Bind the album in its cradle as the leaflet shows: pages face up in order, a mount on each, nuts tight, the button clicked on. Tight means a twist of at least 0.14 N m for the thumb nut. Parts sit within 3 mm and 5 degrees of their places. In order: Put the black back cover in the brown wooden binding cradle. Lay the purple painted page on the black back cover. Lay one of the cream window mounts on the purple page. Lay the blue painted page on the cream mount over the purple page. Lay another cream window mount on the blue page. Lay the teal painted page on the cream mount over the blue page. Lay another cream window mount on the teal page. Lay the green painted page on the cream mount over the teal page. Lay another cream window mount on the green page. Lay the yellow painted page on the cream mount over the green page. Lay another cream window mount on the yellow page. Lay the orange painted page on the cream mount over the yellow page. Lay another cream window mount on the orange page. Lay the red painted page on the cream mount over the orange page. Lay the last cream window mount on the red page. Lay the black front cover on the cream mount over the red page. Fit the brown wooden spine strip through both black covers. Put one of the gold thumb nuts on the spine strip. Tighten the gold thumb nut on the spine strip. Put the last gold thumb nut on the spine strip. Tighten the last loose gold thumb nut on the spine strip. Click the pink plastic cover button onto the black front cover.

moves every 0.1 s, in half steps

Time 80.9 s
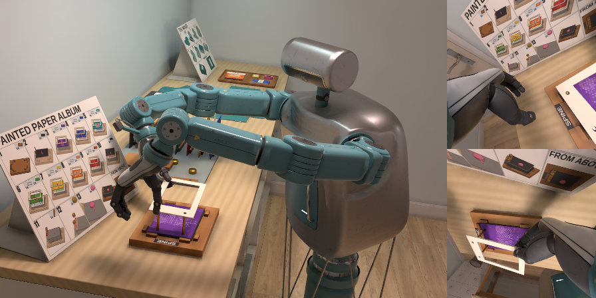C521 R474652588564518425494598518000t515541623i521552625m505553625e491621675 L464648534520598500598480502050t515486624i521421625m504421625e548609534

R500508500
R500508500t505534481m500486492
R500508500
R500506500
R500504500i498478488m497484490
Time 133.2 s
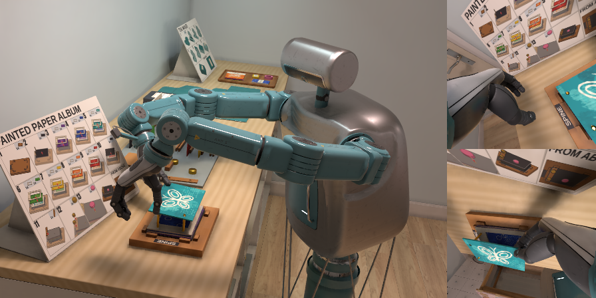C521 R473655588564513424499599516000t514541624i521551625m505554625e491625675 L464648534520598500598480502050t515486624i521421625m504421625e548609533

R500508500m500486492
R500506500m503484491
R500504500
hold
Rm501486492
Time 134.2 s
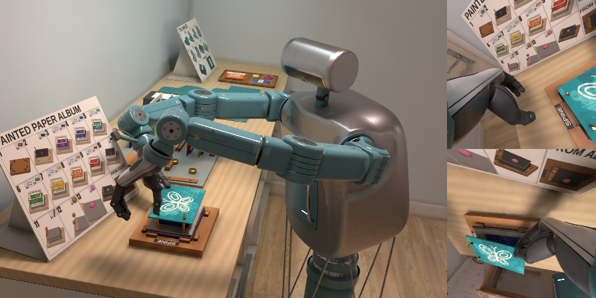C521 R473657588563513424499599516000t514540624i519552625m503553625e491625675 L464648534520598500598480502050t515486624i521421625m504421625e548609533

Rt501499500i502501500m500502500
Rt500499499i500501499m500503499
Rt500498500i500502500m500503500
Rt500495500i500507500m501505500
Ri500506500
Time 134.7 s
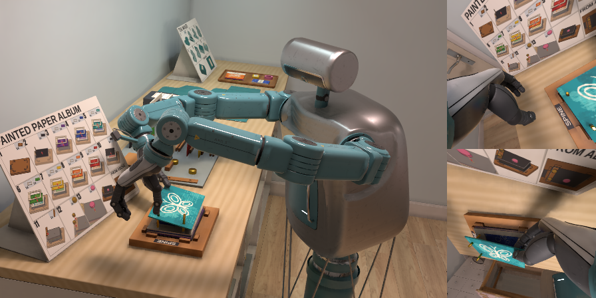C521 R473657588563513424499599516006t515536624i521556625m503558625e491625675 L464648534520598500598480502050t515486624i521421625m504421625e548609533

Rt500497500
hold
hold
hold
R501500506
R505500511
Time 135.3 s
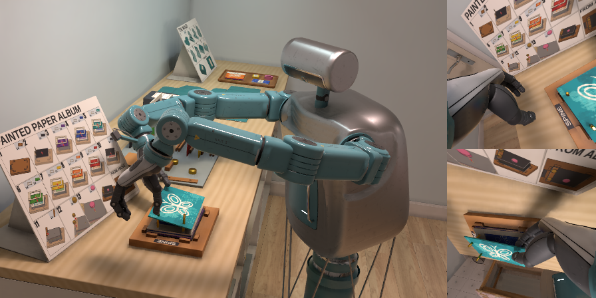C521 R473657588563513424499599516012t515533624i521560625m504560625e491625676 L464648534520598500598480502050t515486624i521421625m504421625e548609533

R504498518
R505498521t500499500i500501500m500501500
R504498522
R504498522e492492531
R505498521
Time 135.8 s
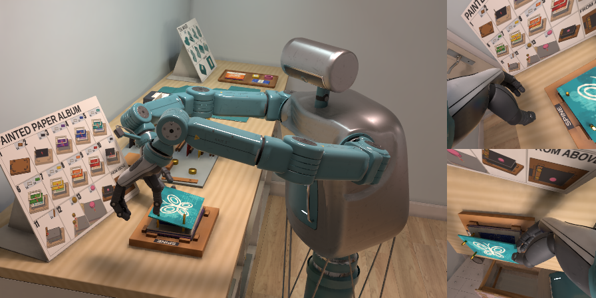C521 R474656594563513424499599516014t515533624i521561625m504561625e489625684 L464648534520598500598480501050t515486624i521421625m504421625e548609533

R504498518
R501498513
R501500508
hold
hold
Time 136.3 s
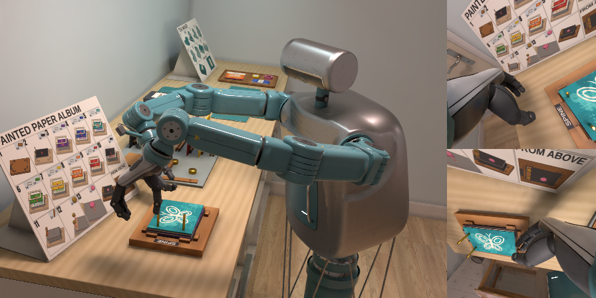C521 R475656597563513424499599516014t515532624i521561625m504561625e488624688 L464648534520598500598480502050t515486624i521421625m504421625e548609533

hold
R502488518500498507500
R503476541501498513500
R503462566502498521500
R501454582503498527500
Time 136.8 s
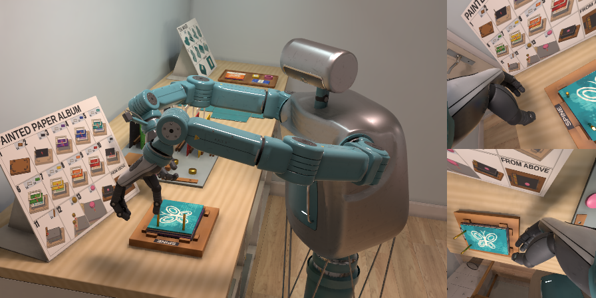C521 R475651607562521425487598517014t515532624i521561625m504561625e488620698 L464648534520598500598480501050t515486624i521421625m504421625e548609533

R502450590504498530500e513450595
R504452591504496530500t500499500i500501500m500501500
R507454591502496528500
R507456591503496527500
R509460592504498525500
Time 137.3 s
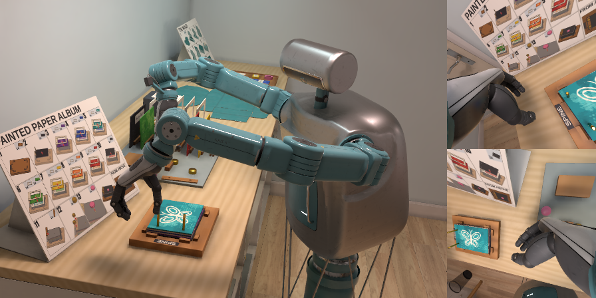C521 R476639632555539427461590519016t515532624i521562625m504562625e493610723 L464648534520598500598480501050t515486624i521421625m504421625e548610533

R509466595503498524500e539482579
R509470595503496524500
R509476597503496524500
R511482599504496522500
R513484600503496520500
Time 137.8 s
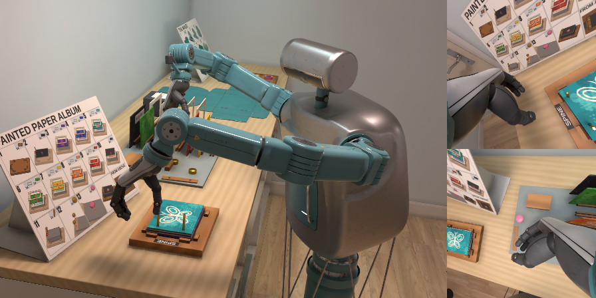C521 R479633658547552429442579520016t515531624i521562625m504562625e506609745 L464648534520598501598480501050t515486624i521421625m504421625e548609533

R513486600503498520500
R514486598502498521500
R516486599502498521500
R514488601503498520500
R514488601503496520500
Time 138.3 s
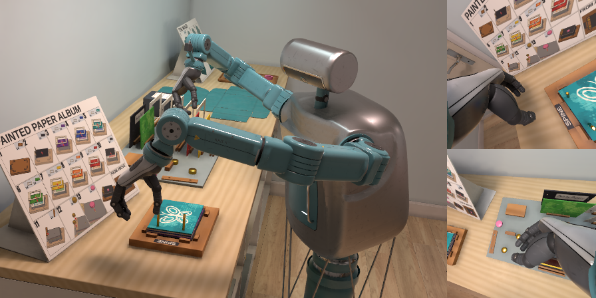C521 R482629685537562430428566520016t515531624i521562625m504562625e522617762 L464648534520598501598480501050t515486624i521421625m504421625e548609533

R514490601503496520500
R514490601503498520500
R514490601502498518500
R513490600502498521500
R511490599502498521500e551538519
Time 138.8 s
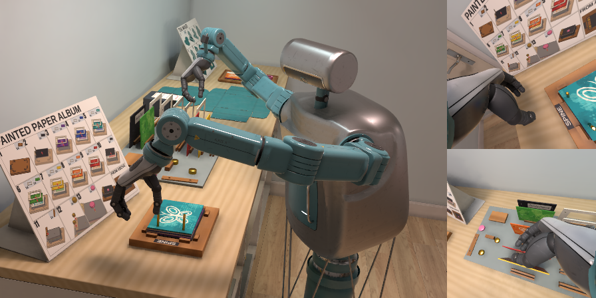C521 R485627713525569432416550520016t515531624i521562625m504562625e540627771 L464648534520598500598480501050t515486624i521421625m504421625e548609533

R512492597502498521500
R512498597502498521500e543540508 Le500504500
R515502596504498522500
R515508596504498522500i500501500e553530505
R515516596504498522500i500499500
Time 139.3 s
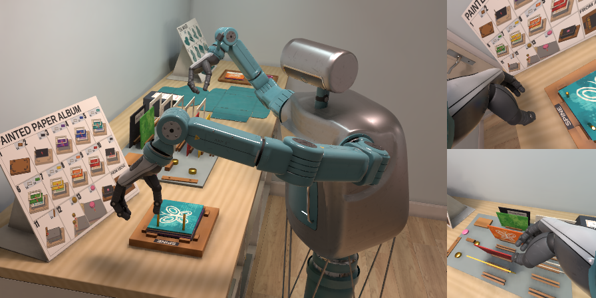C521 R488628739511574434407531519016t515531624i521563625m504562625e553637773 L464648534520598500598480501050t515486624i521421625m504421625e548610533

R515520596503498524500
R516522599503498524500i500499500e553526498
R514526598504498525500i500501500 Le502494501
R515528596504498525500t501504499i500499499m500498499
R515530594504498525500t500501500i500499500m500499500e520528492
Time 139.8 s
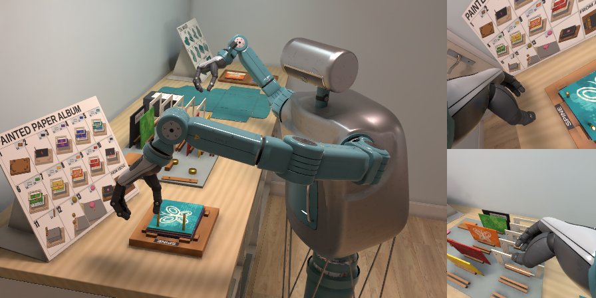C521 R492634766495576435402509518014t515533624i521561625m504561625e566644772 L464647534520598500598480501050t515486624i521421625m504421625e548609533

R511538574503498520500t501504500i500498500m500499500
R504542550502498514500t500499501i500501501
R503540527t500502500i499500500m500499500
R502536511t500498500
R500526503t500499500
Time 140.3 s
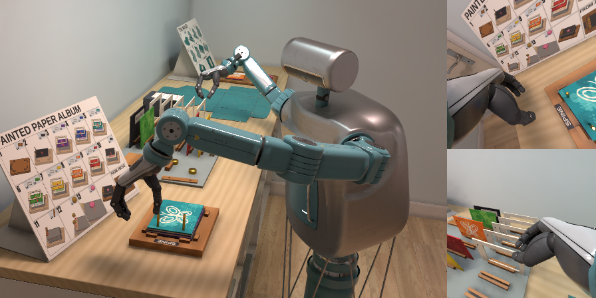C521 R493644775489576436401500517012t515534624i521561625m504560625e570650770 L464648534520598500598480501050t515486624i521421625m504421625e548609534

R500520500
R499516502i501500500
R499516502
R500514500
R500514500
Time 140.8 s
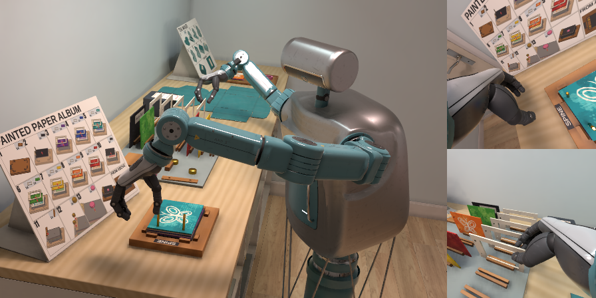C521 R493649775489576436401500517013t515533624i521561625m504560625e572652770 L464648534520598500598480502050t515486624i521421625m504421625e548609534

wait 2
R500500500
hold
Rt500503500i500499500m500498500
Rt500505500i500497500m500495500
hold
Rt500505500i500496500m500495500
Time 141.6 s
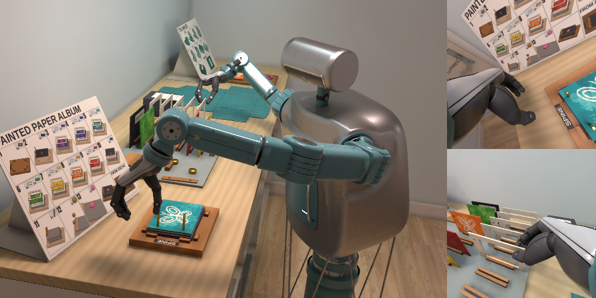C521 R493649776489576436401500517008t515536624i521559625m504557625e572652769 L464648534520598500598480502050t515486624i521421625m504421625e548609534

Rt500504500i500496500m500495500
Rt500504500i500496500m500495500
Rt500499500i500496501m500500499
Ri500496500m500501499
Rt500504499i500499500m500498499
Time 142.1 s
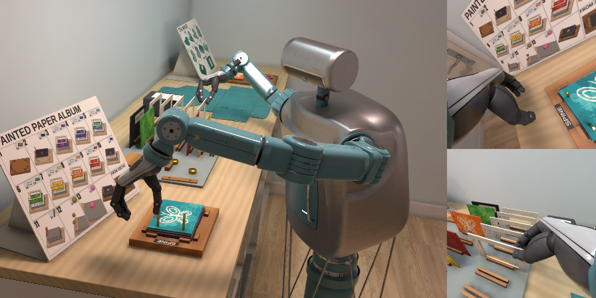C521 R493649776489576436401500517002t515537625i522554626m504554625e572652770 L464648534520598500598480502050t515486624i521421625m504421625e548609534

Rt502519494i499492496m500493498
Rt504532485i498484491m501488495
R500498500t505539478i498476486m501485492
R500480500
R500458497t505536479m500484491e483486507
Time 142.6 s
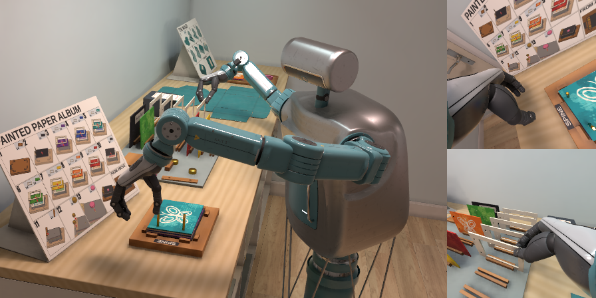C521 R493648776489576436401500517000t515542624i520553625m505553626e571651770 L464648534520598500598480502050t515486624i521421625m504421625e548609534

R500434497
R500416497
R499410494
R498414489
R495424479500500497500e476454510
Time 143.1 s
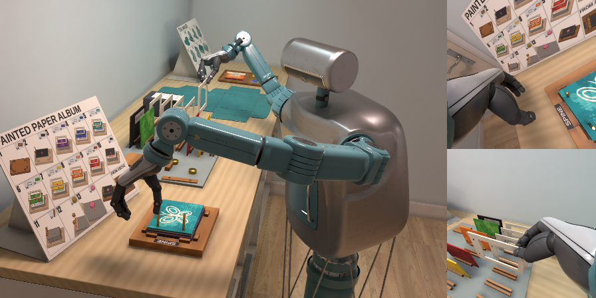C521 R493629775489576436401500517000t515542624i520553625m505553625e564641773 L464648534520598500598480501050t515486624i521421625m504421625e548609533

R493436468499500494500
R492450455499500492500e488462504 Le500500500
R490462444499500492500
R490476431498502489500
R487486422498502486500
